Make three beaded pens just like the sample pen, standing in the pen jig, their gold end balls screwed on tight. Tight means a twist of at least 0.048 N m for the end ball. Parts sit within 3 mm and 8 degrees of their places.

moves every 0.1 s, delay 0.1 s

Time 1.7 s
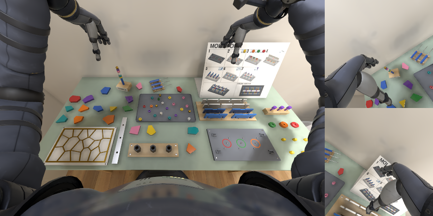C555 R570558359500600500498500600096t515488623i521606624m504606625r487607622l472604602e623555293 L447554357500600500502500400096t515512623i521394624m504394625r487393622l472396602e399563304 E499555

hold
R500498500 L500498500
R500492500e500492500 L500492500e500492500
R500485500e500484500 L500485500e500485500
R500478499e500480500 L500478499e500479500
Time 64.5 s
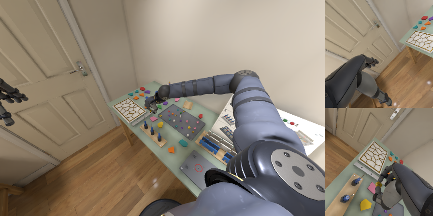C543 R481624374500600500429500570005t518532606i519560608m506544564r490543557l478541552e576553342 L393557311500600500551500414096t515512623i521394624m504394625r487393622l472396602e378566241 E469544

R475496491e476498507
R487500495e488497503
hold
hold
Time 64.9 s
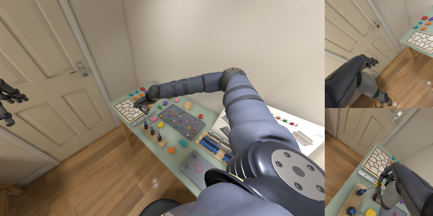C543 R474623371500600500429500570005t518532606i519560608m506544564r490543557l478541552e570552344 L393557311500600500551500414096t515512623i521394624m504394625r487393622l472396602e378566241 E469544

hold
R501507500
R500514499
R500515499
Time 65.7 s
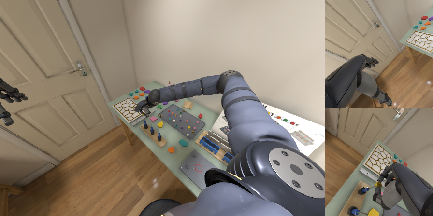C543 R475630371499600500429500570005t518532606i519560608m506544564r490543557l478541552e569556344 L393556311500600500551500414096t515512623i521394624m504394625r487393622l472396602e378566241 E469544

R500521500
R500525500
R500525500e493509501
R500523499e495510500
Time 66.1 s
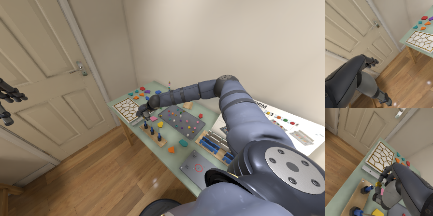C543 R475641371500600500428500570005t518532606i519560608m506544564r490543557l478541552e566561345 L393556311500600500551500414096t515512623i521394624m504394625r487393622l472396602e378565241 E469544

R501519500e495510500
R500512499
hold
R500500500
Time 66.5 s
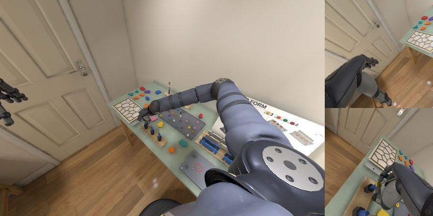C543 R475646371499600500428500570005t518532606i519560608m506544564r490543557l478541552e565564345 L393556311500600500551500414096t515512623i521394624m504394625r487393622l472396602e378566241 E469544

hold
Ri500496498
R500500500t500501500i500499500
Rt500499500i500501500
Rt500497500i500502500
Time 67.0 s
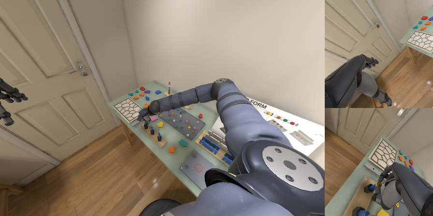C543 R475646371499600500429500570006t518532607i518561608m506544564r490543557l478541552e565564345 L393556311500600500551500414096t515512623i521394624m504394625r487393622l472396602e378566241 E469544

R500497500t500496500i500503499
R500486500t500495500i500504500
R500474500i499506500m500499504r500500502l500499502
R500463500t499498500i499504500m500500506r501497504l501498505
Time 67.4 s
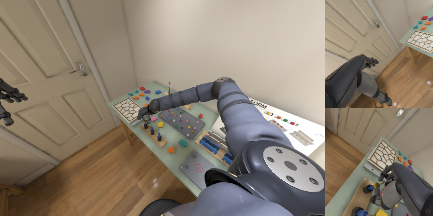C543 R475638371499600500428499570014t518526606i518567608m506544567r490542558l478541554e567561344 L393556311500600500551500414096t515512623i521394624m504394625r487393622l472396602e378566241 E469544

R501459500500501500500m500499507r500497504
R507466500500503499500m500500505r500500502l500500503
R516479500500507499500m500500503r500500502l500500502e515488497
R530493500500511500500m500500502r500500502e523494493
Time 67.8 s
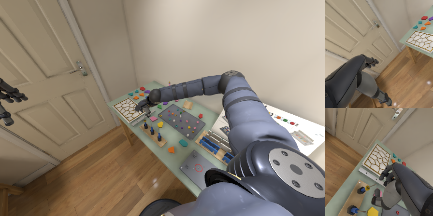C543 R479626371500600501434499575015t517526606i518567608m506543573r490540562l478540558e572555344 L394557311500600500551500414096t515512623i521394624m504394625r487393622l472396602e378566241 E469544

R542503501500515500500r500500502
R549510501499517500500m500500501r500500502l500500501
R551514500499518500500r500500502
R550517500500518500500r500500502
